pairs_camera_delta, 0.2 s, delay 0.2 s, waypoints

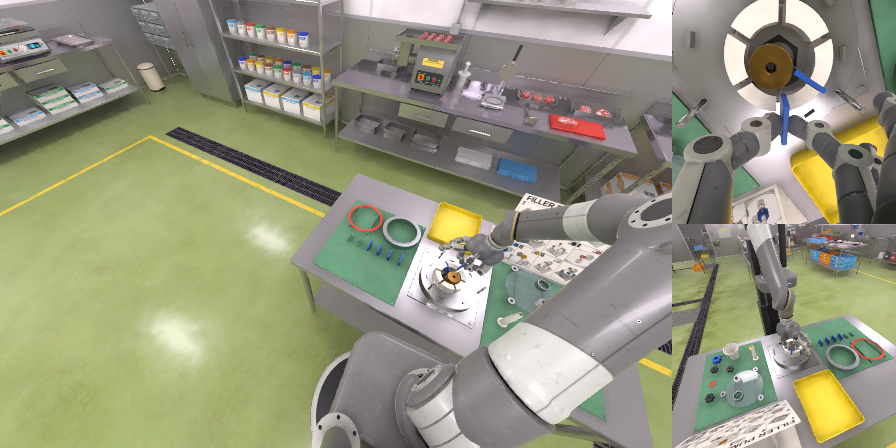R 506 155 875, -5 53 84, -49 -75 44, 1, tips 0 -12 176, 30 95 176, 0 11 178, -30 94 176. Base. Camera 911, 0 -60 -80

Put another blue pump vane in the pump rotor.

position x=+0 y=+2 z=+0 grip=-1 thumb thumb_x=+0 thumb_y=+9 thumb_z=-4 index index_x=+0 index_y=+1 index_z=-1 middle middle_x=+0 middle_y=-15 middle_z=-6 ring ring_x=+0 ring_y=+0 ring_z=+0 | base forward=+0 left=+0 turn_left=+0.0
